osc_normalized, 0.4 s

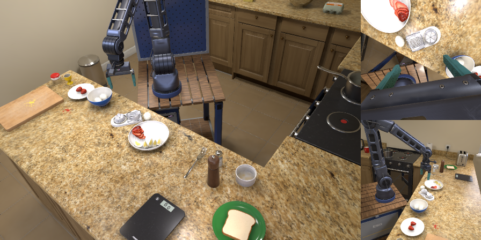R 459 -301 1132, 0 0 -100, 0 -100 0, 110. Camera 1718 -60 1965, -75 2 -67, 10 99 -8

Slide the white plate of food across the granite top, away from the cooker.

[0.063, 0.072, -0.045, -0.001, 0.000, 0.015, -0.27]
